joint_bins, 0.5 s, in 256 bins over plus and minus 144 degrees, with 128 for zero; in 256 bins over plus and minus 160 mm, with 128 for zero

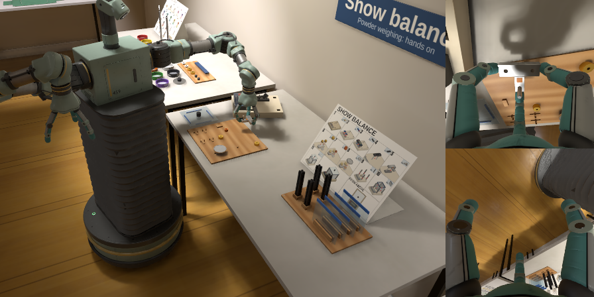R joints 125 67 -93 123 -113 135 99, 339 -328 305, 0 0 -100, 0 100 0, 142, tips 0 -82 147, 71 41 147, -71 41 147. L joints 94 87 -106 110 -123 94 1, 353 500 56, 0 1 -100, 99 10 0, 67, tips 0 45 146, 39 -24 147, -29 -17 145. Torso joints 279. Base. Camera 1520 -662 1029, -62 54 -58, 64 77 2

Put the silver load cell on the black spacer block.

128 128 128 128 128 128 128 255 128 128 128 128 128 128 128 128 128 130 136 131 115 127 134 138 93 128 128 128 128 129 127 128 127 128 127 128 128 128
